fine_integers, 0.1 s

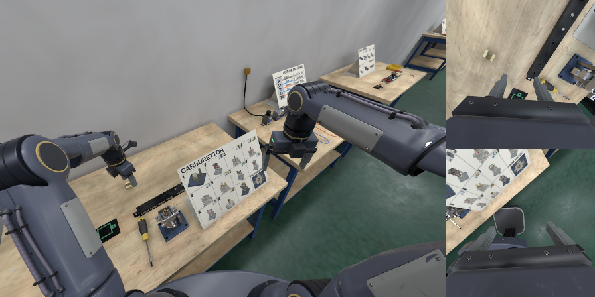R 391 -214 369, 0 0 -100, 0 -100 0, 110. L 522 372 161, 0 -1 -100, -57 -82 1, 56. Base. Camera 55 -5 771, 72 -5 -69, -6 -100 0
39121,-21366,36905,-31409,22,16,11000,52219,37222,16061,29938,-9315,-49,5606,0,0,0

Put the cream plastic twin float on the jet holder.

39117,-21368,36905,-31411,23,6,11000,53354,39620,15233,29130,-11658,80,5606,0,0,4
